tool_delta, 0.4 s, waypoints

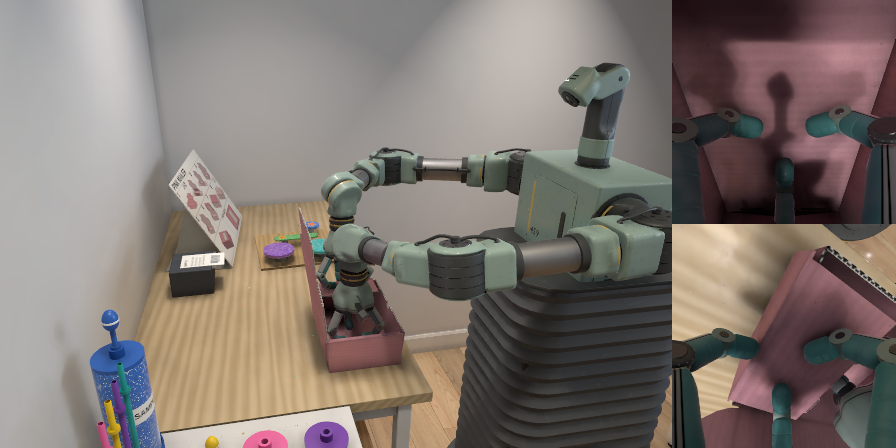R 12 603 1069, 1 99 -13, 18 -13 -98, 44, tips 0 -33 133, 26 12 125, -26 12 126. L 34 675 965, 0 100 1, -76 0 -65, 44, tips 0 30 132, 24 -15 132, -28 -15 132. Base. Camera 677, 0 38 93, 100 1 0

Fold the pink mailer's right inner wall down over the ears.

R496497506506500500483t500506498i495500505m503501505 L499504503500500500506t500501501i506496504m500499503 B500500501
